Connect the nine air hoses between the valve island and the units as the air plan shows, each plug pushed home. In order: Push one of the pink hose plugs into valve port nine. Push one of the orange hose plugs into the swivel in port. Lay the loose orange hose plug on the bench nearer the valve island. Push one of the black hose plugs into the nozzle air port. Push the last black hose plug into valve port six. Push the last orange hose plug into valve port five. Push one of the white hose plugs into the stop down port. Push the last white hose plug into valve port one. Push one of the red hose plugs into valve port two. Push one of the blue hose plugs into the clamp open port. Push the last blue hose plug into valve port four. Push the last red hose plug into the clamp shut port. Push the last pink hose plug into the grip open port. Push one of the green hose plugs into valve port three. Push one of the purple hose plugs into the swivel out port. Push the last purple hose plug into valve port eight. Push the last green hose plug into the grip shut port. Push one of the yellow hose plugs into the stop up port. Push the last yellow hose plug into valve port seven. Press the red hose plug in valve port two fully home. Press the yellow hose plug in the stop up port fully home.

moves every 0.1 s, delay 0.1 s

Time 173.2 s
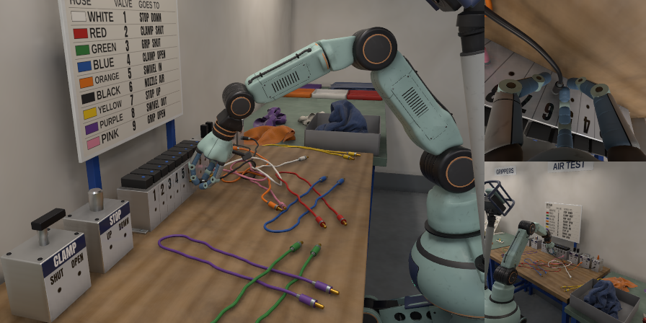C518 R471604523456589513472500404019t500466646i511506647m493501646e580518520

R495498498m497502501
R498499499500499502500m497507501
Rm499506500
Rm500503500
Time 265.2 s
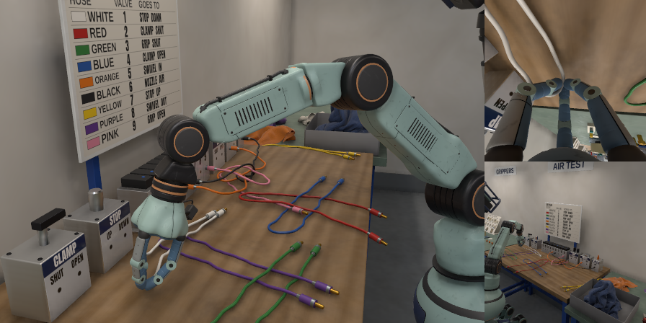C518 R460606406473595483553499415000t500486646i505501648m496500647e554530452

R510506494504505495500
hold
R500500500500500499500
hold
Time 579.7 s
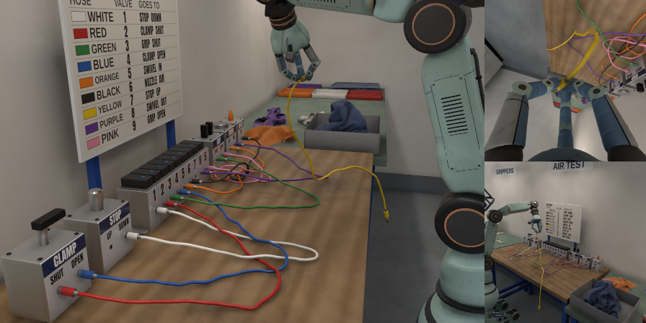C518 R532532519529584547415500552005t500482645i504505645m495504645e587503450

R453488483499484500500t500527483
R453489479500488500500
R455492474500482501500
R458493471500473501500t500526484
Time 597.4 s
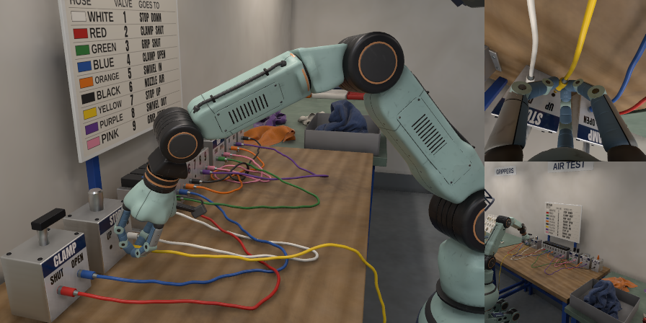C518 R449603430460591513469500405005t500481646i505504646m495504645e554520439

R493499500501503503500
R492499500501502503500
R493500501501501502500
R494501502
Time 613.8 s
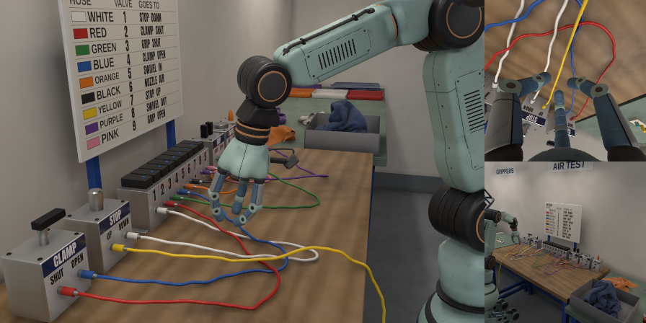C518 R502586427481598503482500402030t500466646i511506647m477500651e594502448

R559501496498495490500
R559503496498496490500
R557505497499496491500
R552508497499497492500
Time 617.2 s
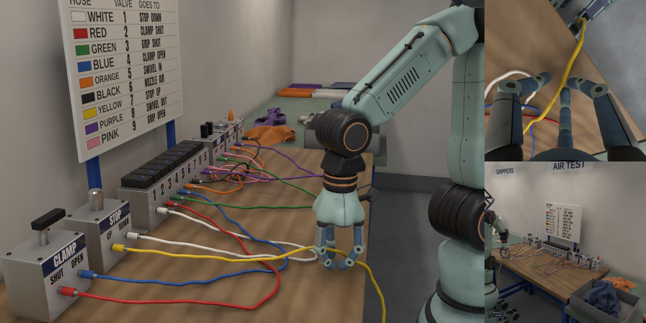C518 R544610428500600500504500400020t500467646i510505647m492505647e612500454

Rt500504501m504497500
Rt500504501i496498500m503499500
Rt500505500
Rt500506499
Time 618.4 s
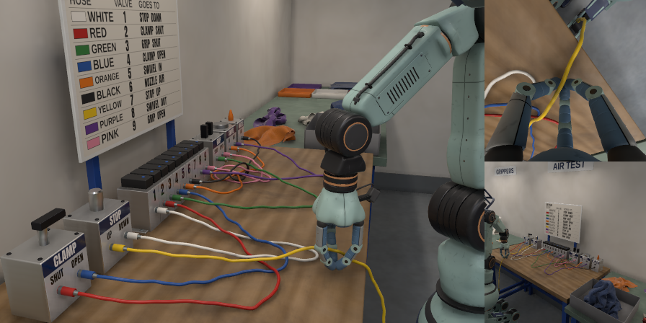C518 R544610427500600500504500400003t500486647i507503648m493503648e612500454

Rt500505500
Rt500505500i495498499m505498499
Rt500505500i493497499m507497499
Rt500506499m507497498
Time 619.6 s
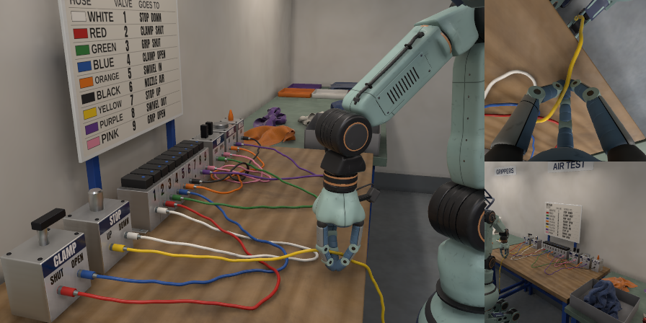C518 R544610428500600500504500400000t500495647i505504649m495503649e612500454

Rt500532476
hold
hold
hold
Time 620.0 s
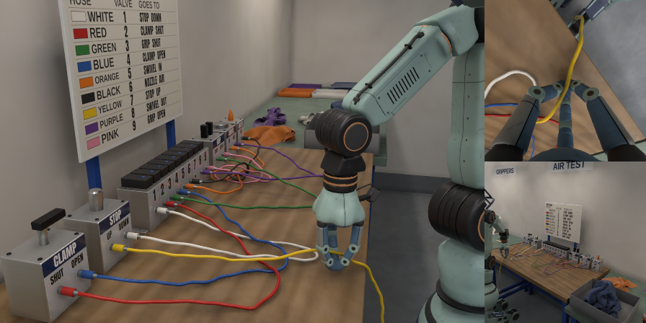C518 R544610428500600500504500400000t500496647i505504649m495503649e612500454

hold
hold
hold
R499483507500498497500
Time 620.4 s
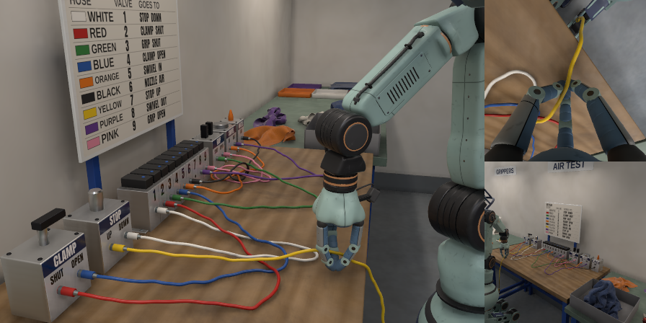C518 R544610428500600500504500400000t500496647i505504649m495503649e612500454

R497466514500496495500
R496460516500496494500
R496461517501496494500
R497464522501495494500
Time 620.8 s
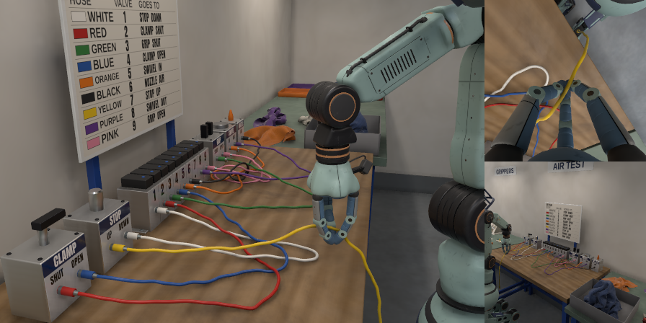C518 R543594434508600500510500401000t500496647i504504649m495503649e616500453

R498467528501495494500
R498470530501495494500
R498470530502495494500
R498470531502494495500
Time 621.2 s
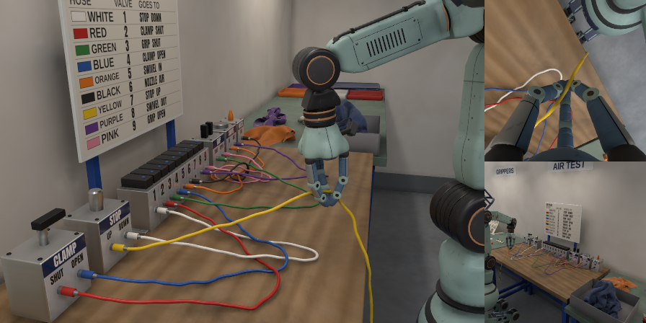C518 R542580446516599502518499402000t500496647i504504649m495503649e616500448

R499471532502494495500
R501479533502495496500
R501487535501496497500
R502491537501497498500
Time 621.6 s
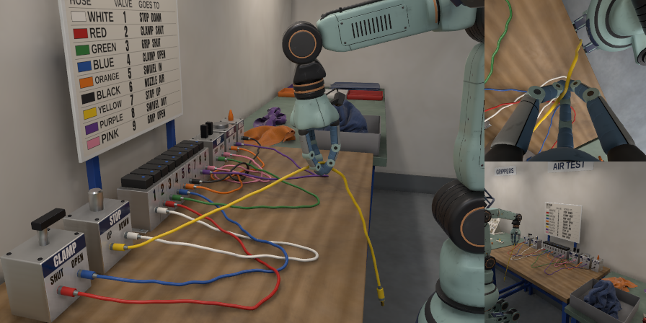C518 R541571460521598504525499403000t500496647i504504649m495503649e613500444

R503491538502497498500
R504491537502496498500
R505491535502497498500
R505494523
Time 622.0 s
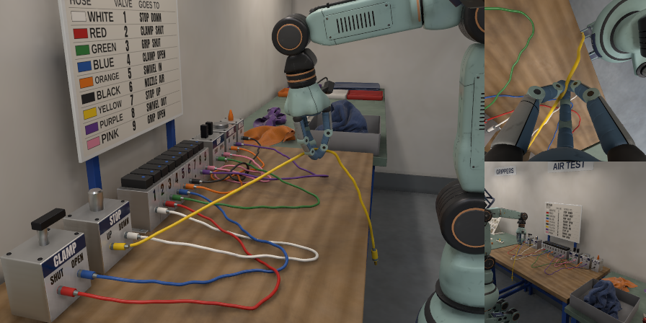C518 R540568475523597506530499405000t500496647i504505649m494504649e607500442

hold
R508498504501500500500
hold
R508498504
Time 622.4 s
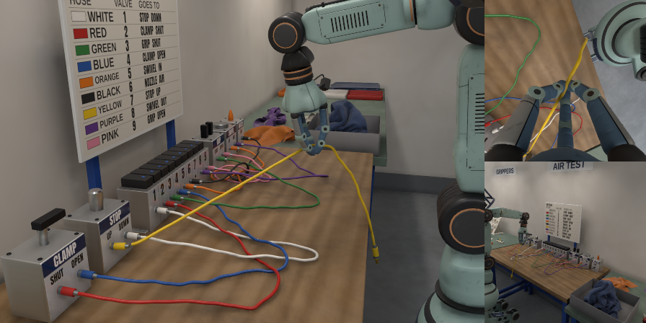C518 R540568477524597507530499405000t500496647i504505649m494504649e606500442

hold
hold
hold
hold
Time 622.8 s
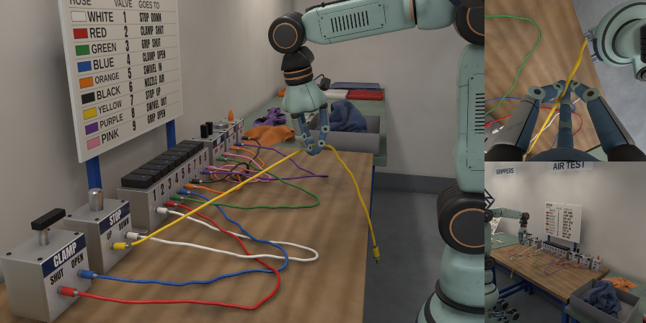C518 R540568477524597507530499405000t500496647i504505649m494504649e606500442

hold
hold
hold
R493492500500499502500
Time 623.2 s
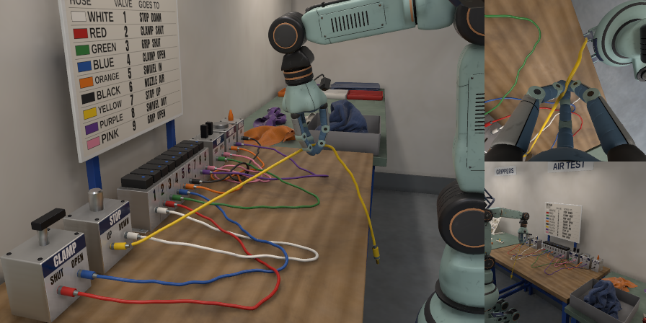C518 R540568477524597507530499405000t500496647i504505649m494504649e606500442

R477487497499499504500
R469485496498499505500
R466486495498499505500
R465486498498498506500
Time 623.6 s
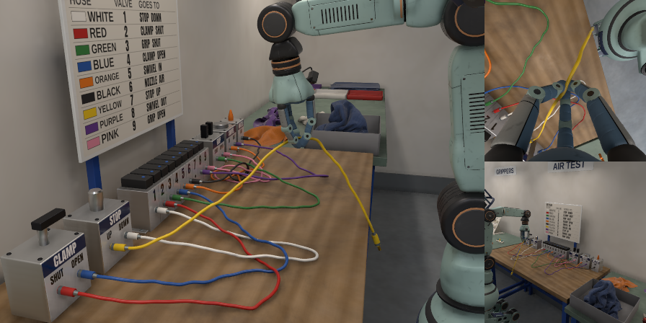C518 R528562476518598505532499405000t500496647i504504649m495503649e599501446

R466484502498498508500
R468483504498499508500
R469483504497499508500
R469484505497499508500
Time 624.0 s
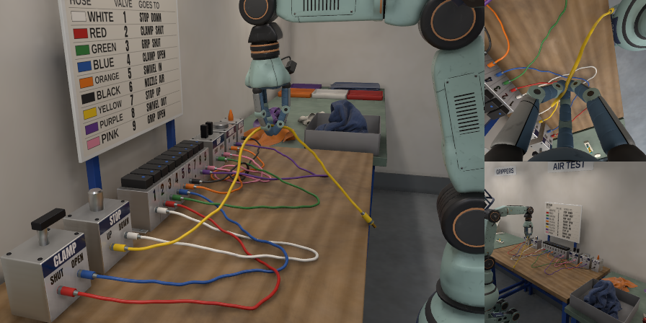C518 R513554477507600502535499406000t500496647i504504649m495503649e590502448

R468484505497499508500
R470485506498498507500
R472486507498498507500
R474487507497499508500
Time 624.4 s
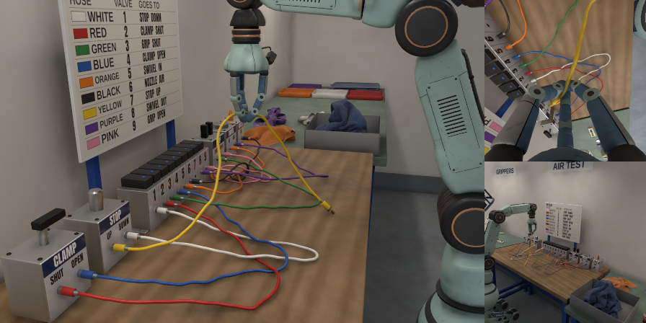C518 R500548479497600498537500407000t500496647i504504649m495503649e581505452

R473487507497499508500
R473487507497498508500
R475489507497498507500
R485493504
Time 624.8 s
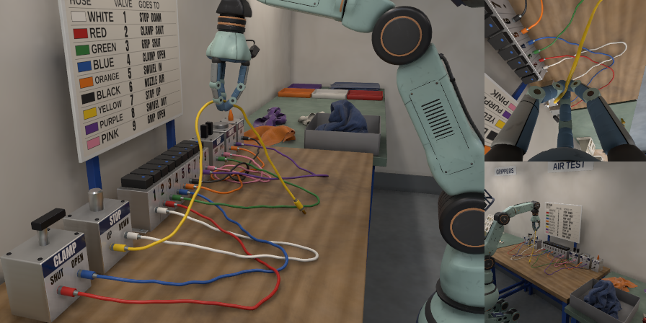C518 R488542482486599493539499408000t500496647i504504649m495503649e573510456

R495497501500500502500
hold
R501500500
hold
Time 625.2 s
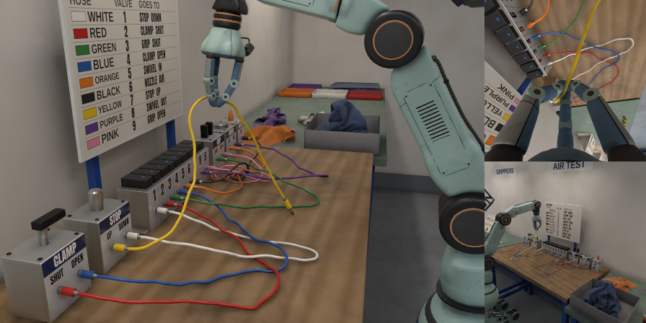C518 R487541482484598493540500408000t500496647i504504649m495503649e572510456

hold
hold
R504504480501495499500
R508509460501491497500
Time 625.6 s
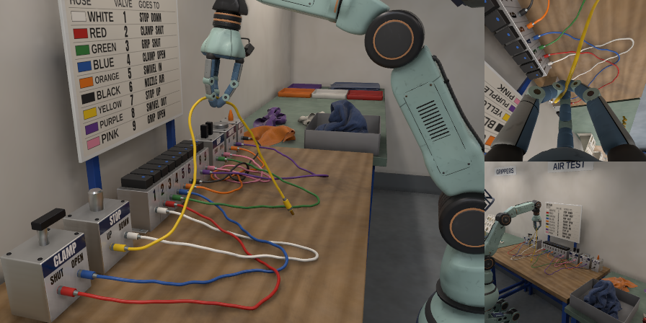C518 R487542479485599493542500409000t500496647i504504649m495503649e573509455

R510510451502489497500
R510511451502488497500
R510511452502488496500
R510512453501489496500
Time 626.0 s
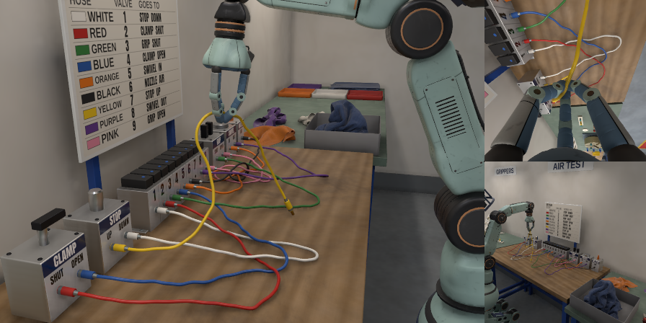C518 R492547458491599495557501418000t500496647i504504649m495503649e581505449

R509517459501489497500
R510522464501490498500
R511524467501490498500
R511524467502490498500
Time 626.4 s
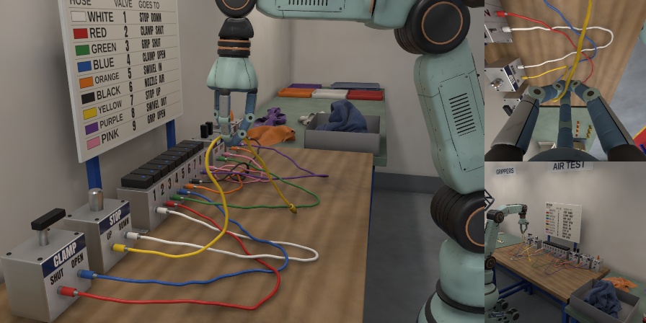C518 R496556442495600496569500428000t500496647i504504649m495503649e585504447

R510525467502490498500
R510524467501490498500
R511524467501490498500
R511525468501491498500
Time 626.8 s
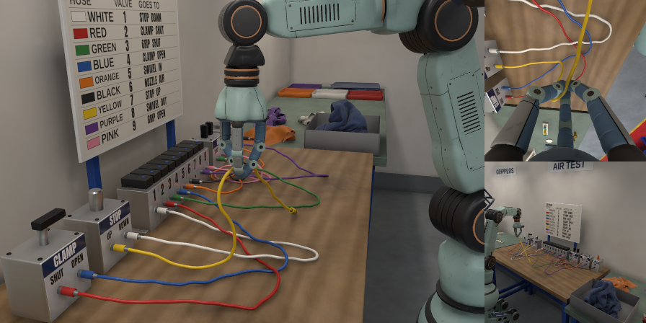C518 R501567427499600499579500439000t500496647i504504649m495503649e586503446

R510528473501491499500
R509530477500490499500
R508530480499490500500
R509531480499490500500
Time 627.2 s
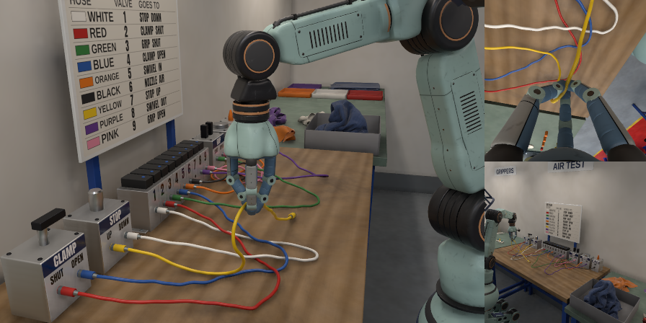C518 R505580417500600500587500451000t500496647i504504649m495503649e586503446

R509531480500490500500
R508531481500490500500
R505530484499492500500
R503528487499494500500
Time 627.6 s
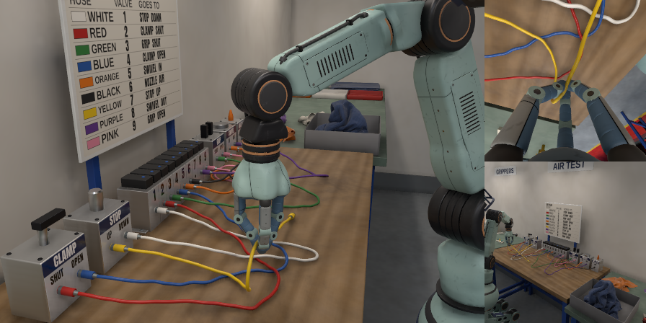C518 R508592409500600500593500463000t500496647i504504649m495503649e584504444

R501526490500494500500
R501524491500495500500
R501515494
R501505498500499500500
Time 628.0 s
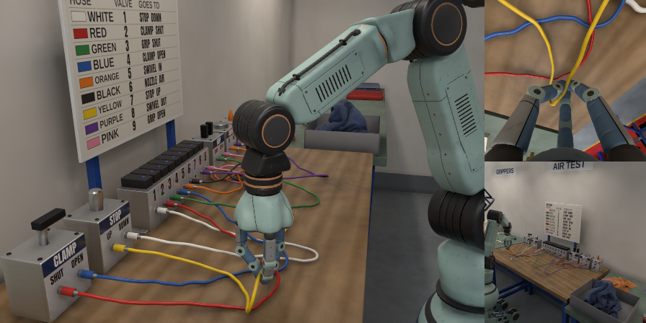C518 R509603405500600500596500470000t500496647i504504649m495503649e579506442

hold
hold
Rt500517487i473482476m528483476
Rt500490498i509503500m492504500
Rt500486501
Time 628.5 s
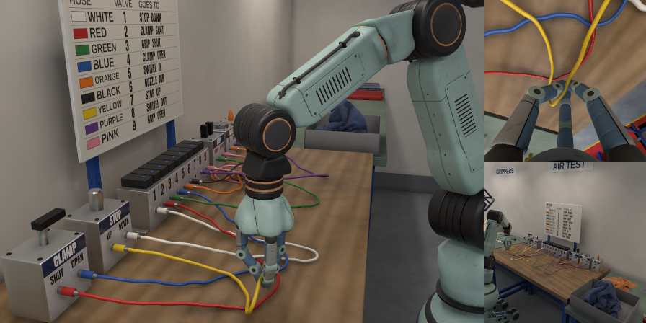C518 R509603405500600500596500471000t500494647i504503649m494503649e579506442

Rt500479504m492506500
Rt500474506i508505500m492505500
Rt500475503i508505499m492505499
Rt500477500i509505499m490506500
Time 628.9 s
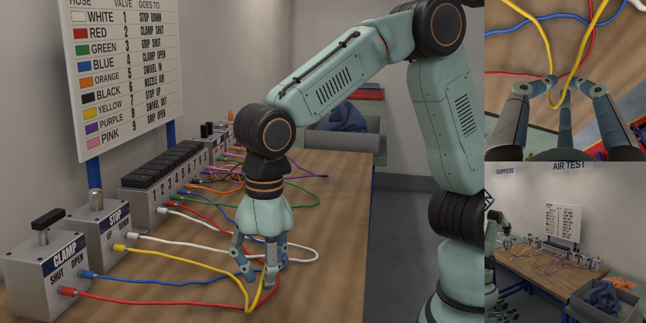C518 R509603405500600500596500471022t500473650i513507649m487508648e579506442

Rt500479498i511507501m488507501
Rt500479497i513508501m487507501
Rt500482496i514508501m486507501
Rt500488497i514508500m486507500
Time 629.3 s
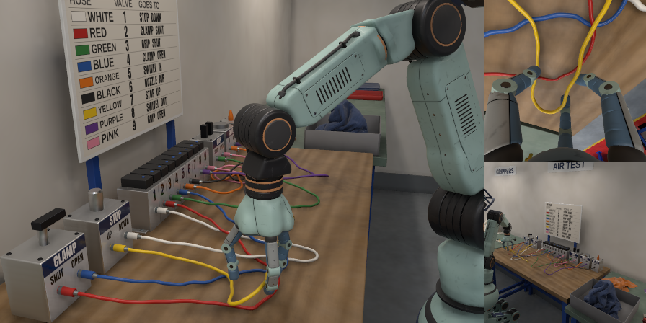C518 R509603405500600500596500471065t500441649i526515649m473516649e579506442

Ri514508499m486508499
Ri514508499m487508499
Ri514508498m487508498
R500495500i511506498m490506498
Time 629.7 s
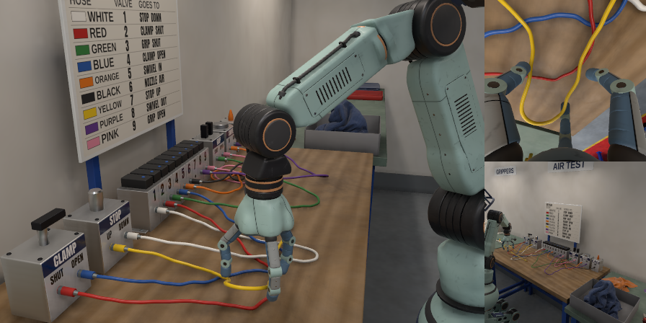C518 R509603405500600500596500471095t500433646i543525648m457525648e579506442

R500477500
R500462502500502500500m497501499
R502461509500509500500
R504466515500516500500
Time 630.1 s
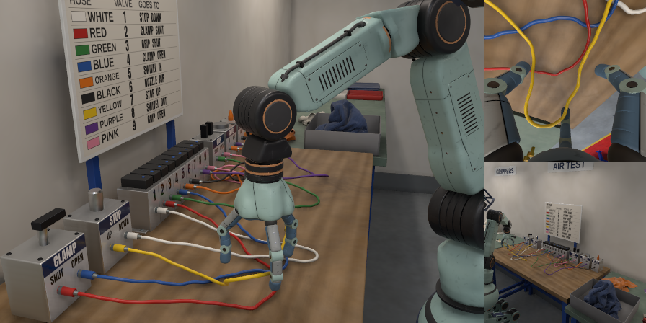C518 R509592405500600500595500468108t500433646i551530647m449530647e584504444

R505468517500518500500
R505468516500518500500
R505468516500519499500
R504472514500516499500
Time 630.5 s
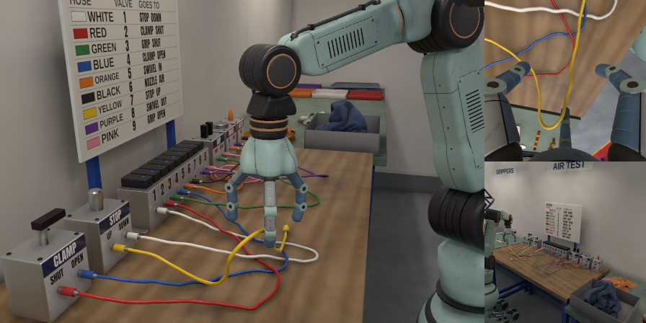C518 R511577413499600500583500444108t500433646i552530646m449530647e591502447

R503485508500509500500
hold
R500500500
hold
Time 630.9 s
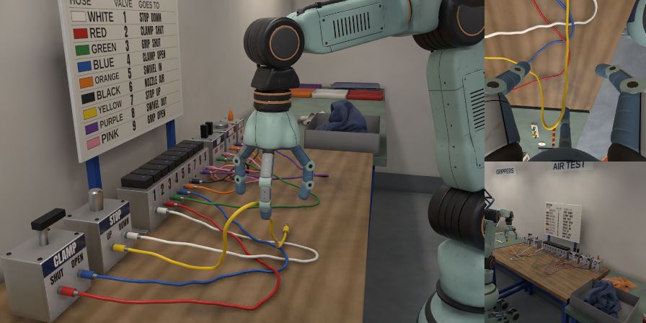C518 R512572416499600499575500434108t500433646i552530646m449530647e593502448

hold
hold
hold
hold
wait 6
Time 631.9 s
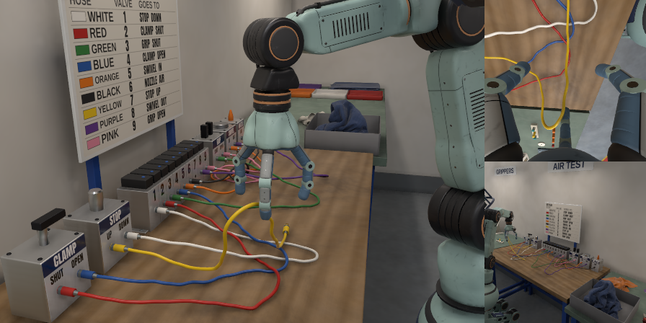C518 R512572416500600499576500434108t500433646i552530646m449530647e593502448

hold
hold
hold
Rm493504500
Rm488507498
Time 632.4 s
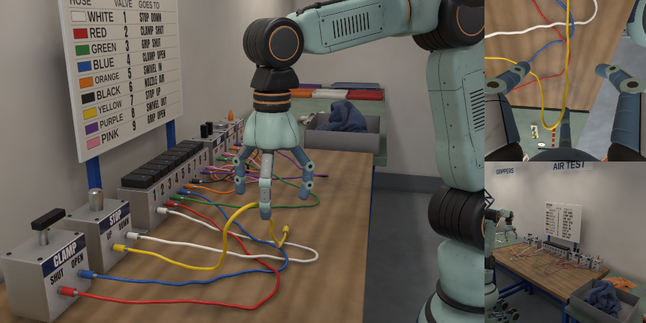C518 R512572416500600499576500434108t500433646i552530646m448530647e593502448

Rm488507498
Rm490506498
Rm492504499
Rm494503499
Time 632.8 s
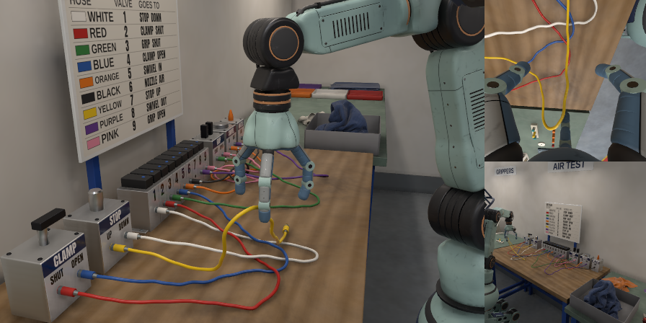C518 R512572416500600499576500434119t500433646i552530646m435538645e593502448

Rm494503499
Rm494503499
Rm494503499
Rm494503498
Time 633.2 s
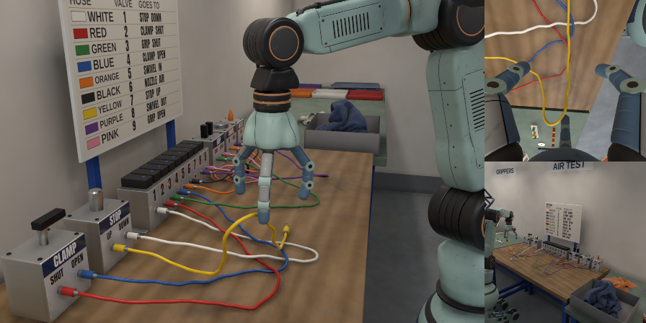C518 R512572416500600499576500434125t500433646i552530646m427542644e593502448

Rm494503498
Rm494503498
hold
hold
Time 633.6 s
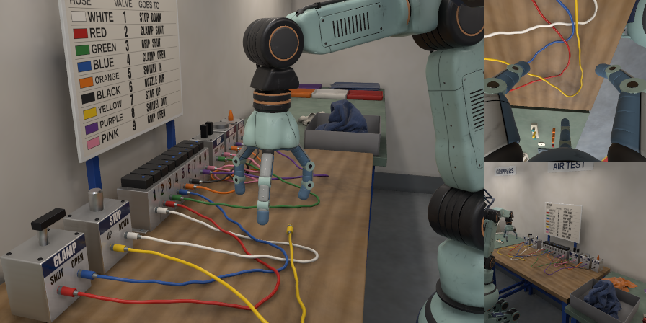C518 R512572416500600499576500434130t500433646i552530646m420546641e593502448

hold
hold
Rt500506500i494497500m504498502
Rt500525502i483490501m509495504
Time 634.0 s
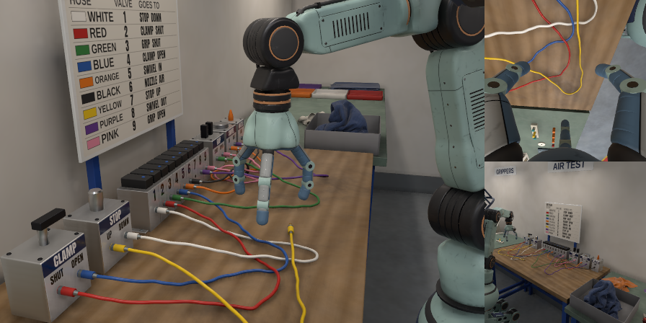C518 R512572416500600499576500434129t500434646i551529646m419546641e593502448

Rt500529501i490494503m517490508
Rt500526499i491495503m520489508
Rt500515497i490495502m520489506
Rt500508497i488493501m521488504
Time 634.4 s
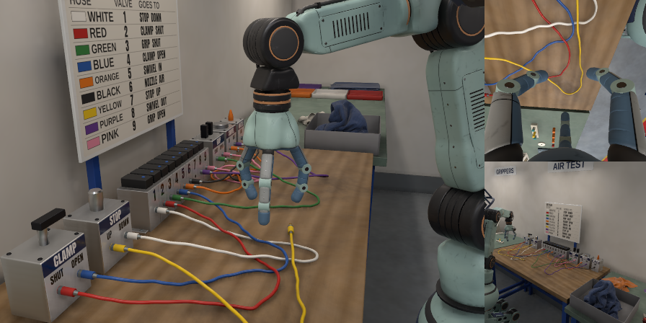C518 R512572416500600499576500434082t500465646i538522650m440535650e593502448

Rt500503499i487493500m520488502
Rt500498501i487492499m520488500
Ri487492499m520488499
Ri487492498m518490498
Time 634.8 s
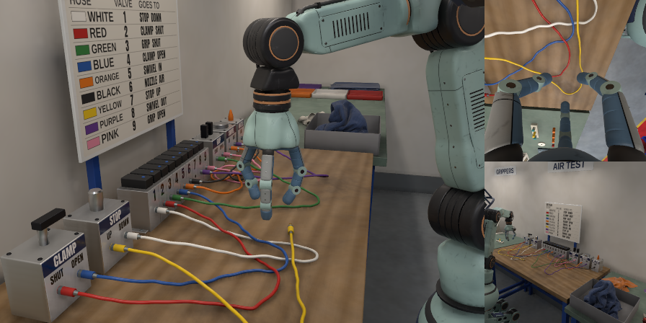C518 R512572416500600499576500434051t500466646i522513649m464520651e593502448

Ri488493497m516491498
Rm515492498
R500500501m514492497
R501499506500504500500m513492497
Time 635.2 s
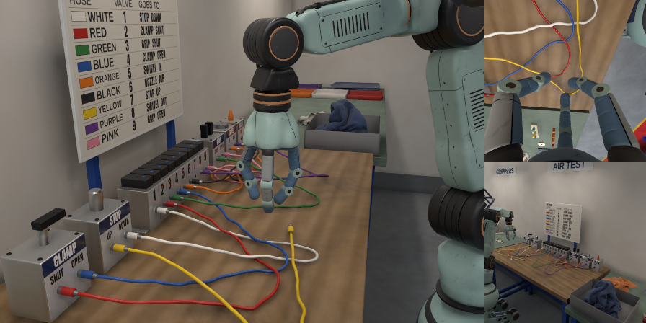C518 R512572416500600499576500434028t500466646i511506647m483510649e593502448

R503498511499510501500
R505501518497520503500
R506505523496530505500m502499499
R507509525497536505500
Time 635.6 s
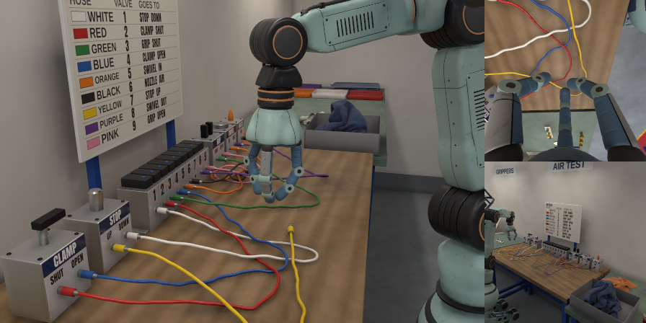C518 R514573423495600496554500416021t500466646i510506646m491505647e599501450

R506510525497538506500
R506511524498538507500
R507512525499538507500
R506513524501537507500
